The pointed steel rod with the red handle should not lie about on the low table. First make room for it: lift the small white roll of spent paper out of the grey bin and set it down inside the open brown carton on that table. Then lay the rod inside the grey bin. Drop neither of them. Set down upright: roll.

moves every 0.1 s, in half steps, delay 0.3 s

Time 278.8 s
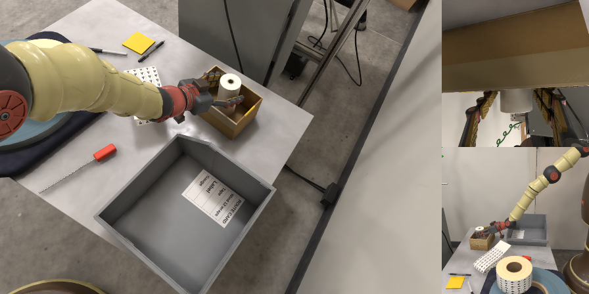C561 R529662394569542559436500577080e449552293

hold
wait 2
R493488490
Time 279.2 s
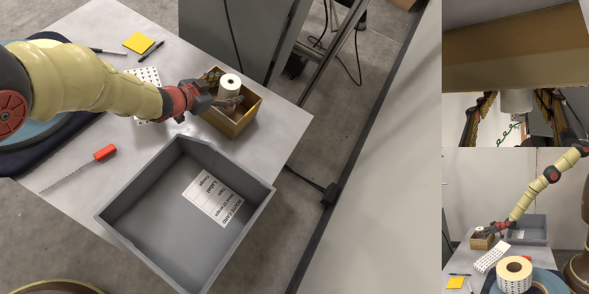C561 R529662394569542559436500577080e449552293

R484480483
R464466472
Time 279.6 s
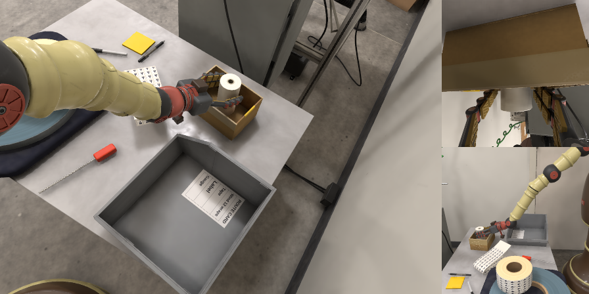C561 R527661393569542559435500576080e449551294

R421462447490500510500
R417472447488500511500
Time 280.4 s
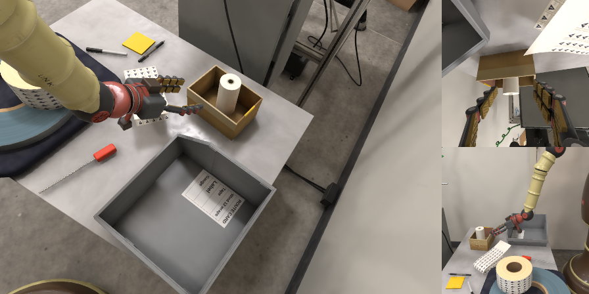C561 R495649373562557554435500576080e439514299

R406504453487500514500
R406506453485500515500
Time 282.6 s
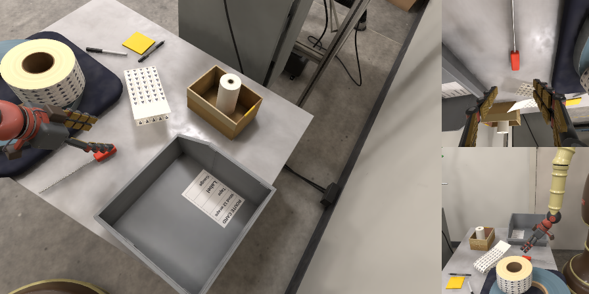C561 R442659346543582538434500575080e411499302

R481496481
R478510480e483514507
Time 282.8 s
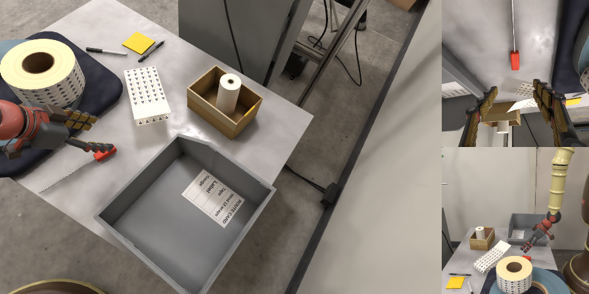C561 R442659347543582538434500575080e411499303

R489534492
R501558502
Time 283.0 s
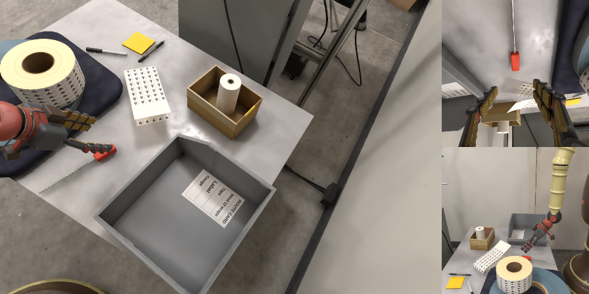C561 R441659345543582538434500575080e410499303

R506568506
R504562503
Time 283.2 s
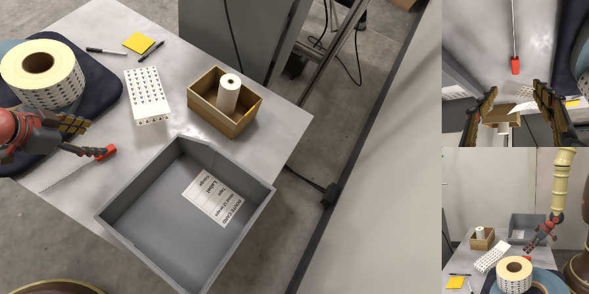C561 R438661344543582538434500575078e408499303

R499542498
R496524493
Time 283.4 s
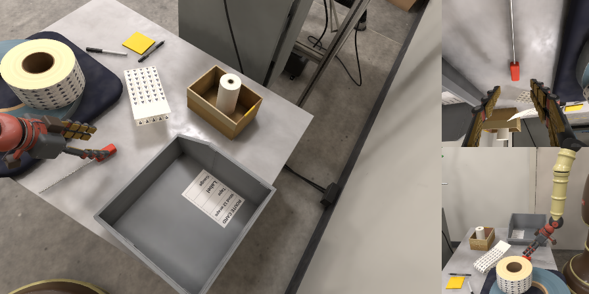C561 R439668344543582538434501575063e408506304

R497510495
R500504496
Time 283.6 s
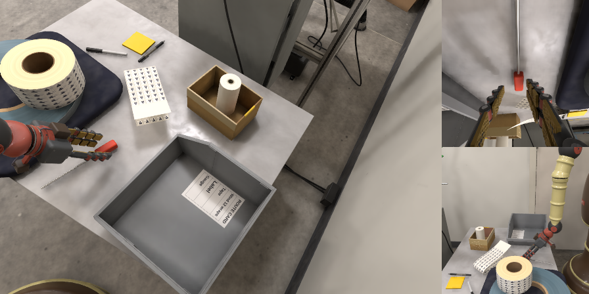C561 R439675345543582538434501575046e408514304

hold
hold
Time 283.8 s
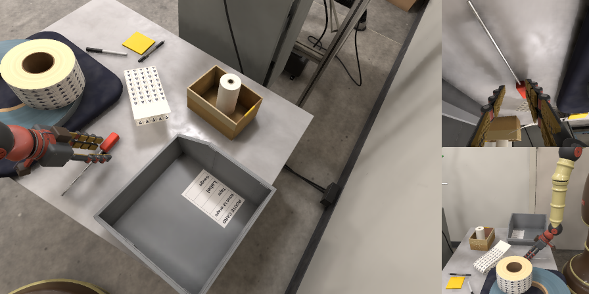C561 R439678344543582538434500575046e408517304

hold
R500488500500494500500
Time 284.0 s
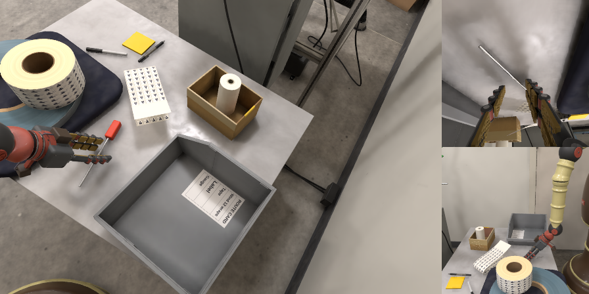C561 R439678344543582538434500575046e408518304

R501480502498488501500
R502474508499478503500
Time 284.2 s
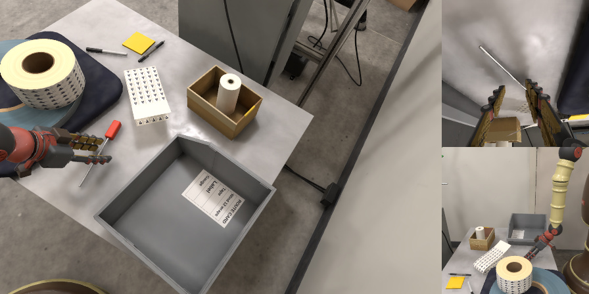C561 R439678344543582538434500575046e408518304

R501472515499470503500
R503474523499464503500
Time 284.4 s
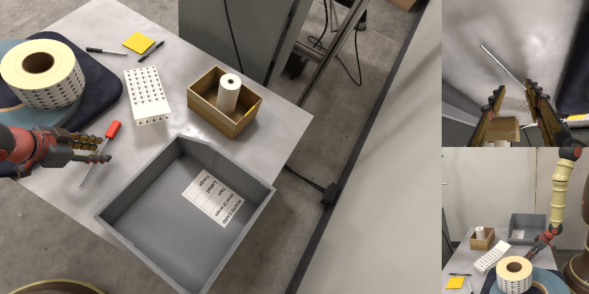C561 R439677344542582539431500573046e409517304

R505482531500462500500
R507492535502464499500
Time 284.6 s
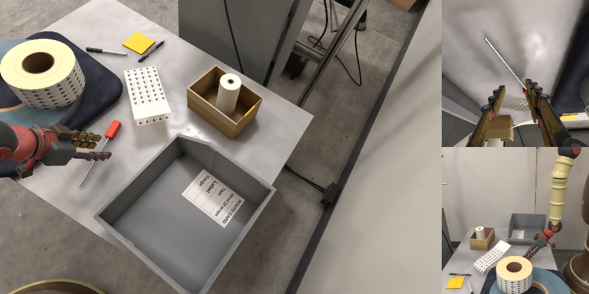C561 R439674346537583542425500566046e411514303

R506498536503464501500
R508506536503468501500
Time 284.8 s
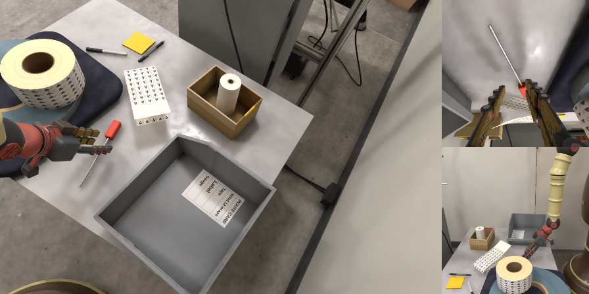C561 R439672349531583547416500555046e415511302

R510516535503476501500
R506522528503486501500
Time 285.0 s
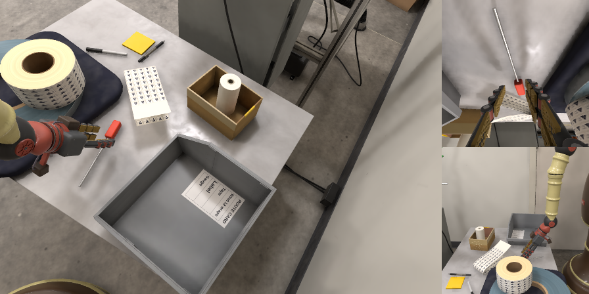C561 R440672353525583551410500543046e419511301

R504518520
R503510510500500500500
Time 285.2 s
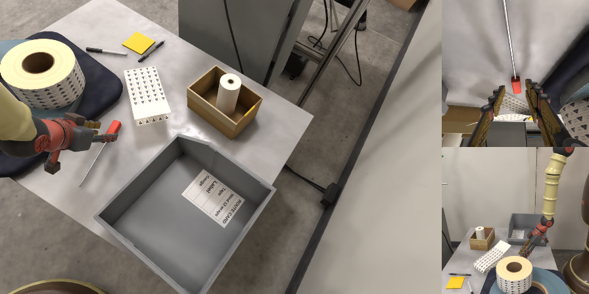C561 R441673357519582554406500533046e423513301

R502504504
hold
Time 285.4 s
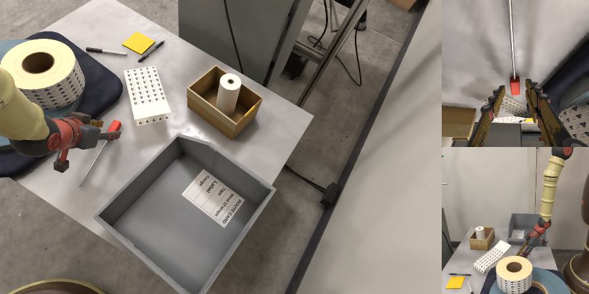C561 R442676360516582555404500529046e425516301

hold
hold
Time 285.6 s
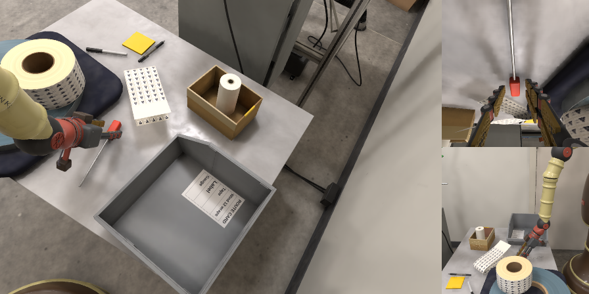C561 R442678361517582555404500529046e425518301

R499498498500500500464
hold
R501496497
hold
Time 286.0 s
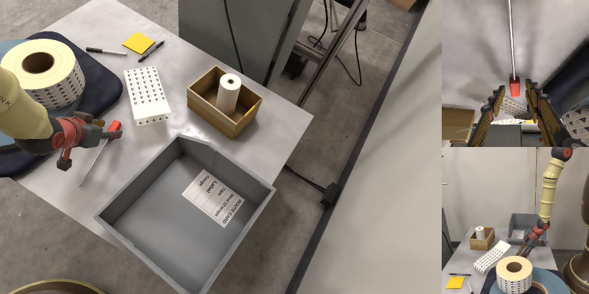C561 R442678361517582555404500529046e425519301

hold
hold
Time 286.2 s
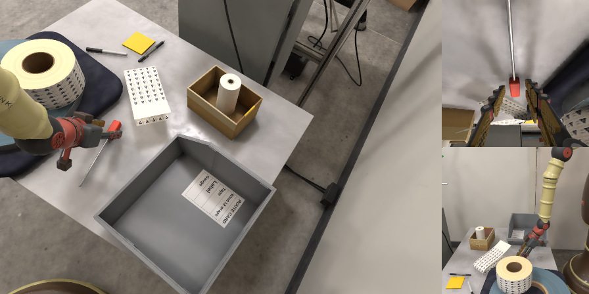C561 R442678361517582554404500529046e425519301

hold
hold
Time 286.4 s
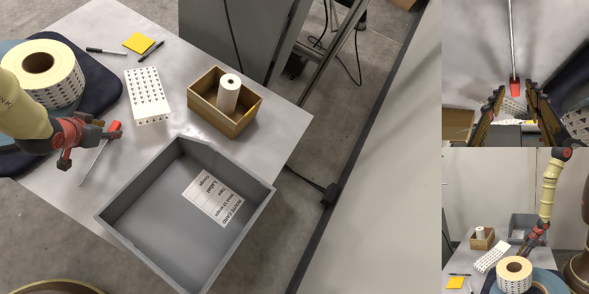C561 R442678361517582554404500529045e425519301

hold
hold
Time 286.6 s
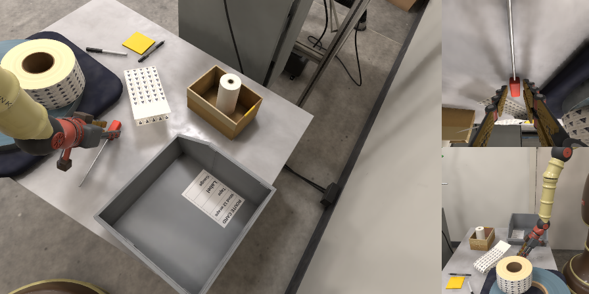C561 R442678361517582554404500529031e425519301

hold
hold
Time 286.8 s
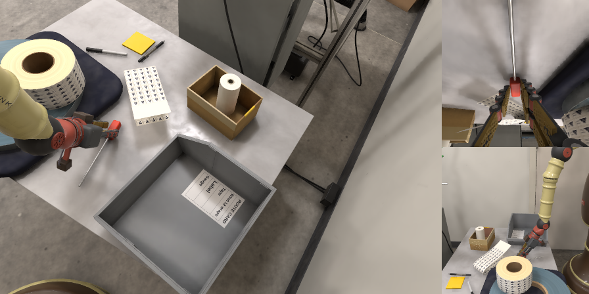C561 R442678361517582554404500529023e425519301

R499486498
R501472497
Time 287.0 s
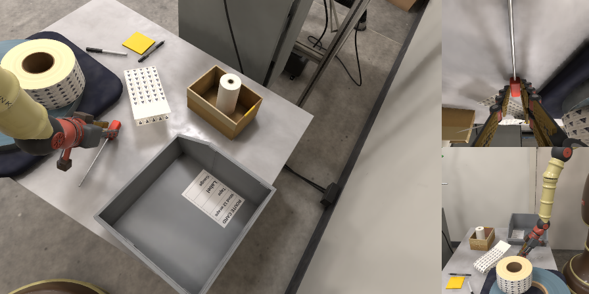C561 R442678361517582554404500529023e425519301

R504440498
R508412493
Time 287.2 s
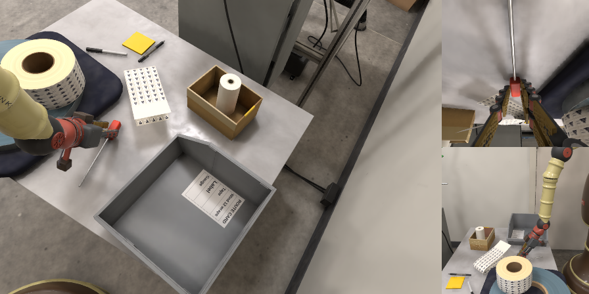C561 R442678361517582554404500529023e425519301

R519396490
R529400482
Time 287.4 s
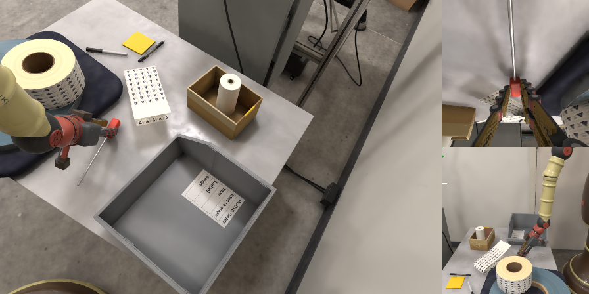C561 R442674361517582555404500529023e425516301

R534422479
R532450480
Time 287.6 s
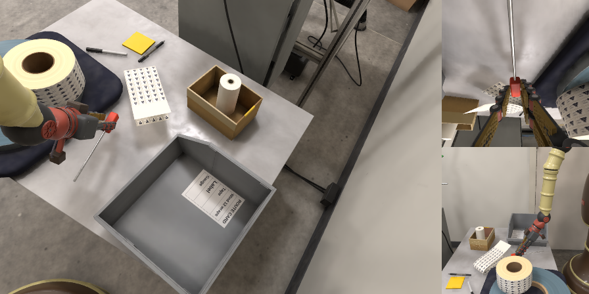C561 R443664360517582555404500529023e426507301

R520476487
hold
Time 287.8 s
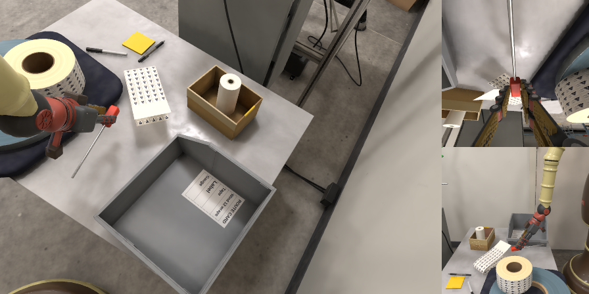C561 R446654358517582555404500529023e428497299

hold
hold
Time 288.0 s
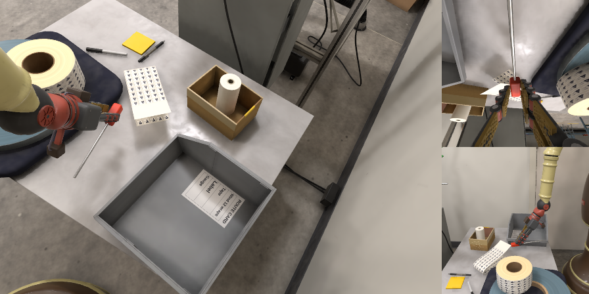C561 R449650356516582555404500529023e431491297

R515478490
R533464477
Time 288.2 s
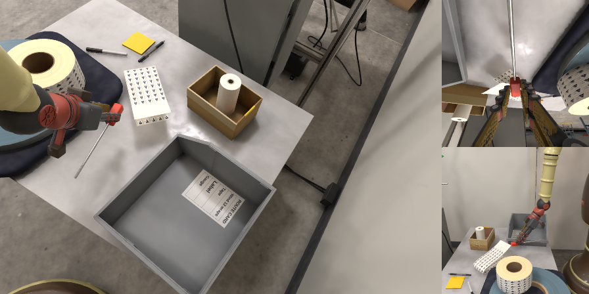C561 R450649356517582554404500529023e432490296

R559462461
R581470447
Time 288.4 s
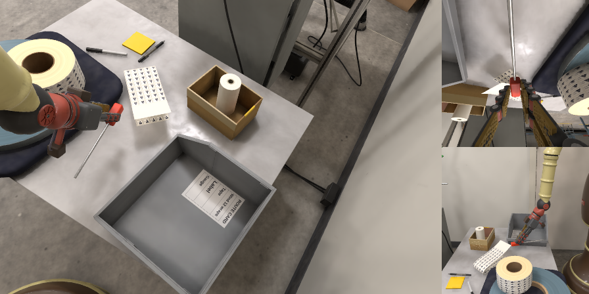C561 R450649356517582554404500529023e431490296

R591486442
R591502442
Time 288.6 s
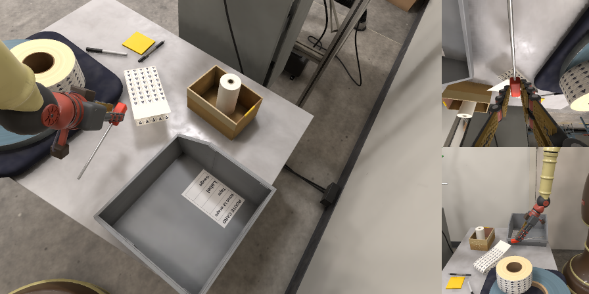C561 R454645353517582555404500529023e434487295

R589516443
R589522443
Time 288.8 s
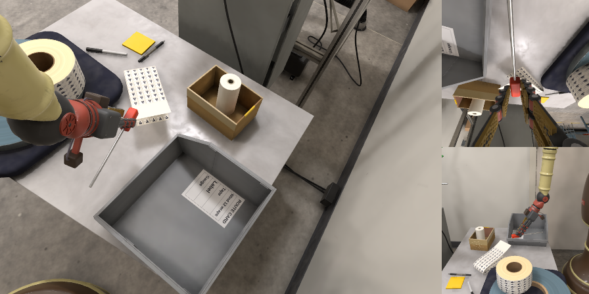C561 R464642347516582555404500529023e441484291

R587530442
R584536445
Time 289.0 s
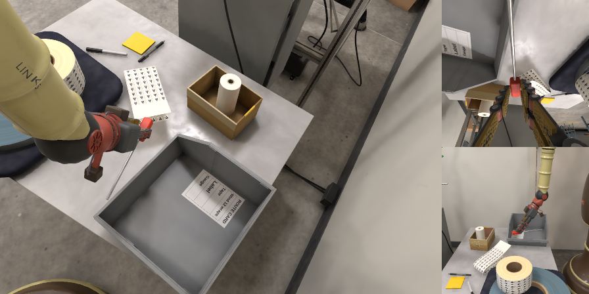C561 R474644341516582555404500529023e450484286

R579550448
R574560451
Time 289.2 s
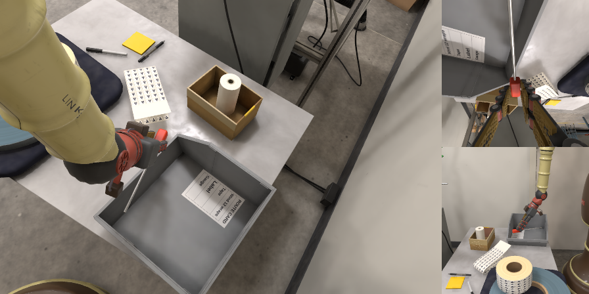C561 R484647335516582555404500529023e459487282

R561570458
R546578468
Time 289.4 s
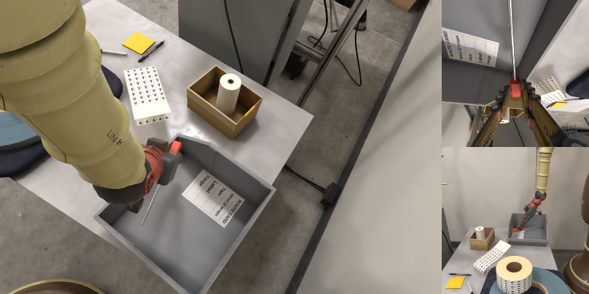C561 R493652329516582555404500529023e467491278

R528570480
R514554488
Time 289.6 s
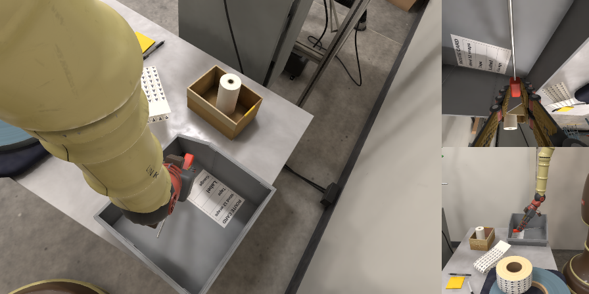C561 R501659324516582555404500529023e474498273

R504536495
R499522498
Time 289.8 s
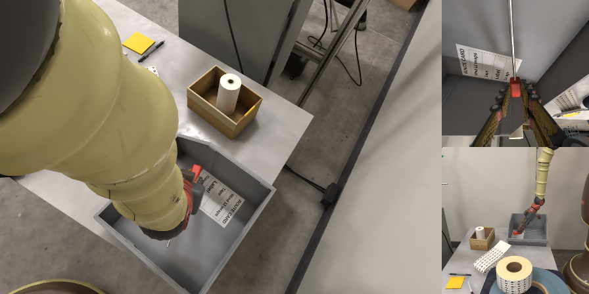C561 R505669321516582555404499529023e478507270

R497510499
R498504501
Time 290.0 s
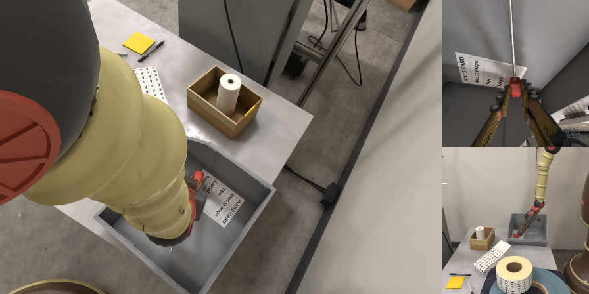C561 R507674320516582555404500529023e480513269

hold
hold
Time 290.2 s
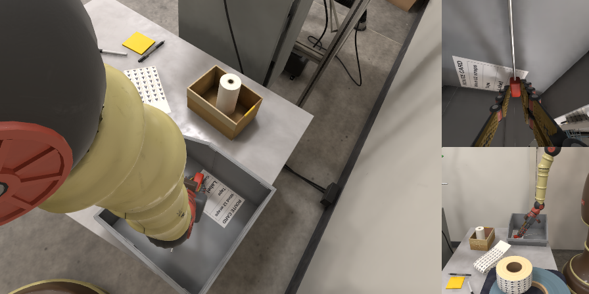C561 R507677320517582554404500529023e480517269

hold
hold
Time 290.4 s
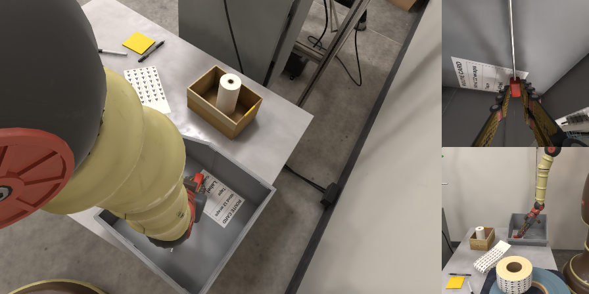C561 R507677320517582554404500529023e480518269

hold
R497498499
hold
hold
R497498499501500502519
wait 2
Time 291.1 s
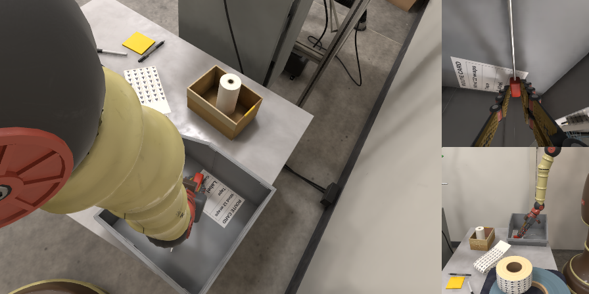C561 R507677320517582554404500529023e479518269

hold
hold
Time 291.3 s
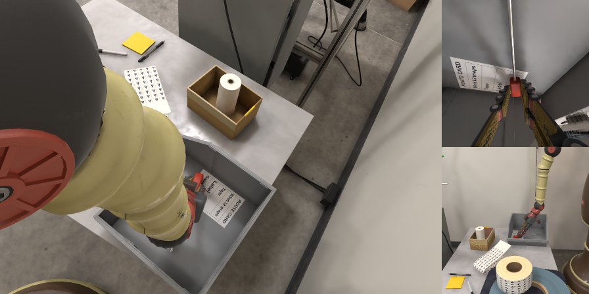C561 R506677320516582555404500529023e480518269

hold
hold
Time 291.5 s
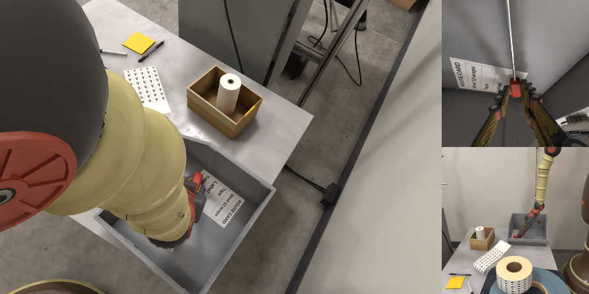C561 R506677320516582555404499529029e480518269

hold
hold
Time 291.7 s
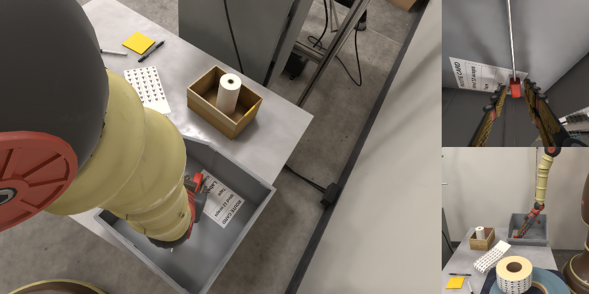C561 R506677320516582555404499529042e480518269

hold
R499484498499500498540
R499468498499500498540
R499436498502500499540
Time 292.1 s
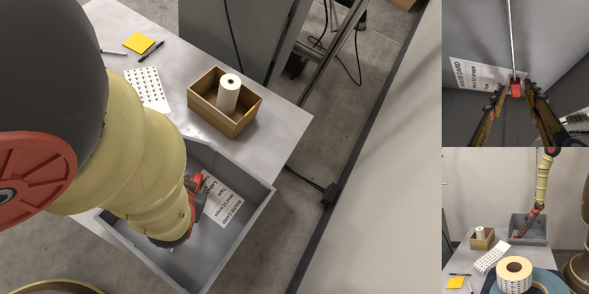C561 R506677320516582555404499529042e480518269

R497408495501500502540
R498390492500500500540
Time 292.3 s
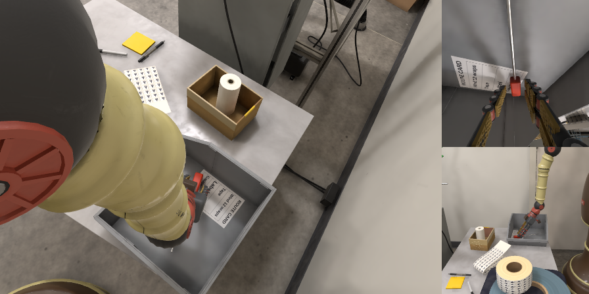C561 R506675320517582554404500529042e480517269

R495388487500500500540
R491390480500500500540
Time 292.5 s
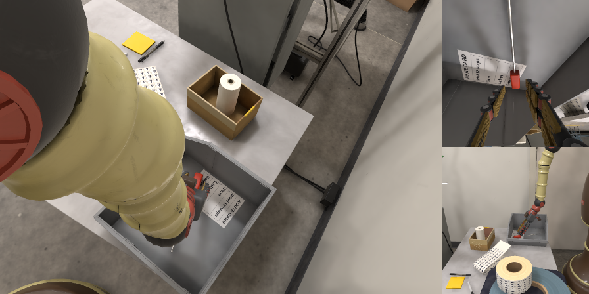C561 R506668320517582555404500529051e479511269

R491392475500498500540
R490400469501498502540
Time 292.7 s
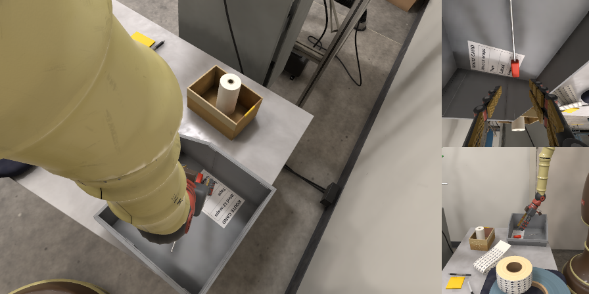C561 R506656318517582555404500530067e479499268

R491412466501500502540
R492438473500500500534
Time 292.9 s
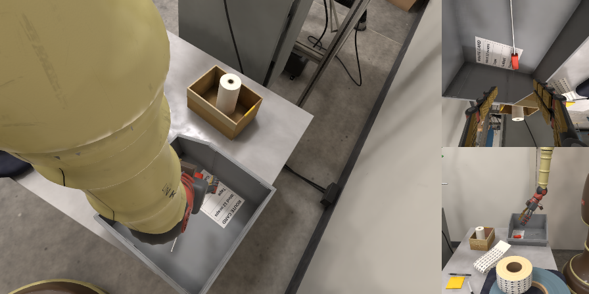C561 R505644316517582555404501530085e478488266

R492462481
R495482491
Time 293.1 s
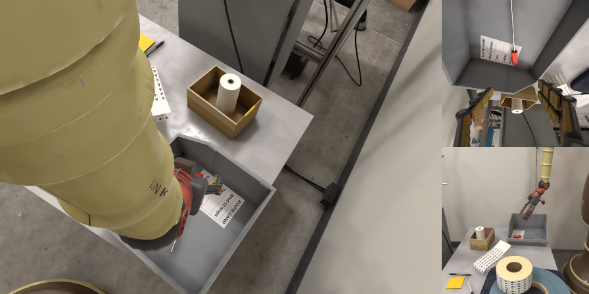C561 R504634313517582555404500529103e477477263

hold
R499498498
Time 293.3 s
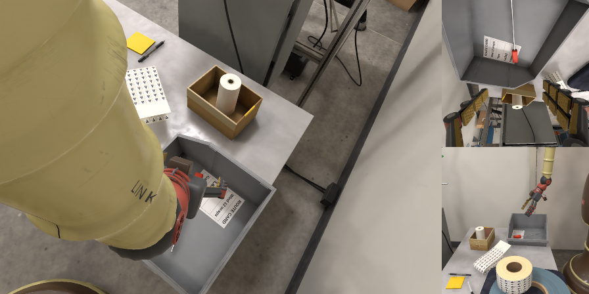C561 R503628310517582555404500529120e475470260

hold
hold
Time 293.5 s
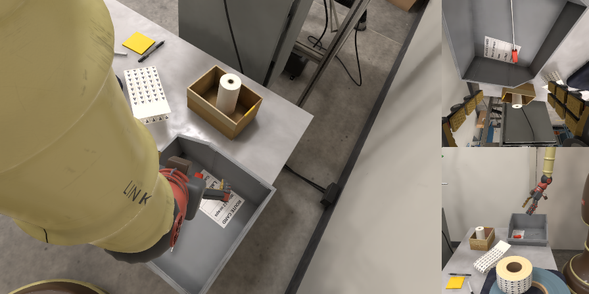C561 R503627309517582555404500529132e475468259

hold
hold
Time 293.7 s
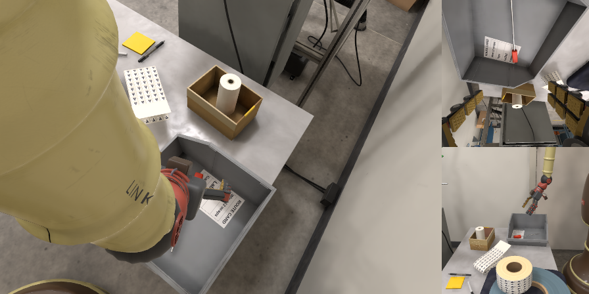C561 R503627309517582555404500529132e475468259

hold
hold
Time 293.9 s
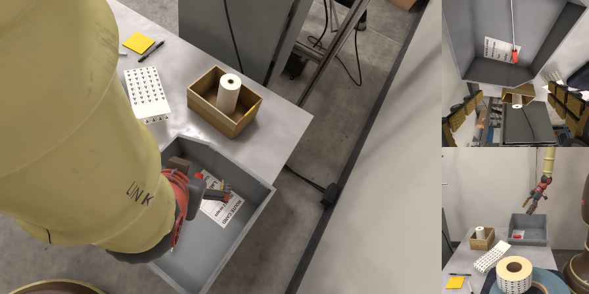C561 R503627309517582555404500529132e475468259

hold
hold
